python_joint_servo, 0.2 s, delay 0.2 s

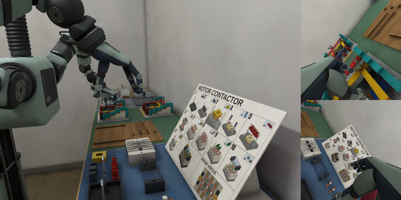R joints 168 75 61 130 84 -22 -49, 368 -293 305, 0 0 -100, 95 30 0, 81, tips 13 -10 103, 18 89 104, 3 90 105, -11 90 102. L joints 150 31 -63 127 -47 6 -59, 327 462 82, 0 -1 -100, -100 -3 0, 30, tips 12 -9 104, 13 -66 105, 6 -37 62, -9 -34 55. Torso joints 743. Base. Camera 367 -780 394, 16 96 -23, 98 -17 -4
right.servo_j([2.935, 1.302, 1.065, 2.261, 1.469, -0.390, -0.862])
right.gripper.move(0.081)
right.move_thumb(0.013, -0.010, 0.103)
right.move_index(0.018, 0.089, 0.104)
right.move_middle(0.003, 0.090, 0.105)
right.move_ring(-0.011, 0.090, 0.102)
left.servo_j([2.614, 0.535, -1.092, 2.218, -0.816, 0.113, -1.029])
left.gripper.move(0.030)
left.move_thumb(0.012, -0.009, 0.104)
left.move_index(0.013, -0.066, 0.105)
left.move_middle(0.006, -0.037, 0.062)
left.move_ring(-0.009, -0.034, 0.055)
torso.move(0.743)
base.move(0.000, 0.000, 0.000)

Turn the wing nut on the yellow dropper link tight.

right.servo_j([2.938, 1.302, 1.067, 2.265, 1.471, -0.392, -0.859])
left.servo_j([2.597, 0.477, -1.013, 2.295, -0.782, 0.194, -0.999])
left.gripper.move(0.032)
left.move_thumb(0.013, -0.009, 0.104)
left.move_index(0.013, -0.068, 0.105)
left.move_middle(0.005, -0.037, 0.062)
left.move_ring(-0.008, -0.034, 0.055)
